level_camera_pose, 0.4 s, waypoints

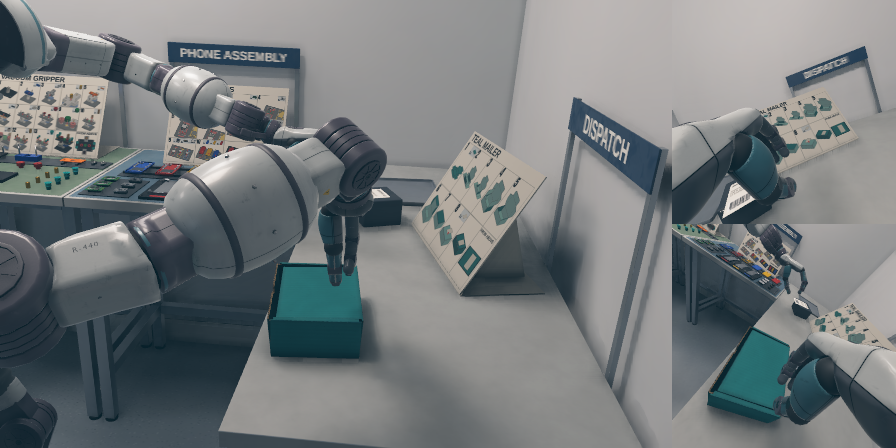R 21 431 925, 0 100 0, 15 0 99, 21, tips 22 37 153, 30 79 155, 6 79 154. L -1 431 1456, 52 82 -23, -85 51 -8, 36, tips 21 -30 153, 30 -86 155, 6 -87 155. Base. Camera 1447, 1 36 93, 100 -4 0
R505608481500600500515500599021t500500500i500500500m500500500 L500608614552582477415551492036t500500500i500500500m500500500 B500500500

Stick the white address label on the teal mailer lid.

R507607477500600500503500600022 L495608637572568512434573483036
